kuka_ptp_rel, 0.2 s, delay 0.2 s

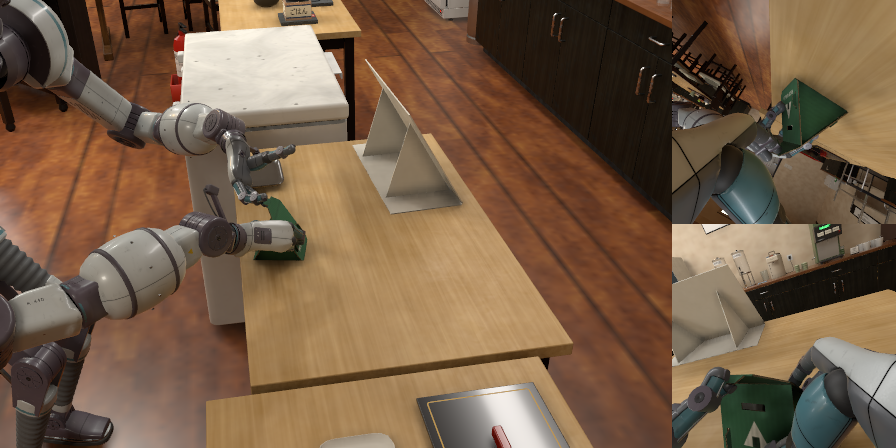R joints 76 45 -66 108 48 -33 73, 713 21 805, -8 74 -67, 99 11 0, 47, tips 22 12 153, 22 103 154, 9 56 79. L joints 38 43 -19 122 85 -32 -161, 697 120 922, 88 -42 21, 26 82 52, 119, tips 21 14 152, 29 -132 153, 6 -130 154. Torso joints 395. Base. Camera 1062 -1297 1674, -14 84 -52, 99 15 -3

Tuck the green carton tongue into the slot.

R: GRIP(32.1)
L: PTP_REL {A1 -0.57, A2 -0.09, A3 -0.09, A4 0.54, A5 -2.57, A6 0.98, A7 -0.15}
L: SET_index({index_x -0.2, index_y 1.2, index_z -0.1})
